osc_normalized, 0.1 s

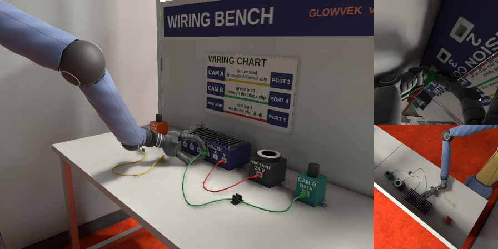R 929 -554 48, 81 -50 -30, 49 31 81, 68, tips 0 -23 176, 15 127 155, -15 8 173. Base. Camera 87 -1428 518, 63 73 -28, 76 -65 1

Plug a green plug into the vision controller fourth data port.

[-0.001, -0.002, 0.002, 0.000, 0.000, 0.000, -0.19, 0.000, -0.022, -0.004, 0.000, 0.000, 0.000, 0.000, 0.018, 0.006, 0.000, 0.000, 0.000]
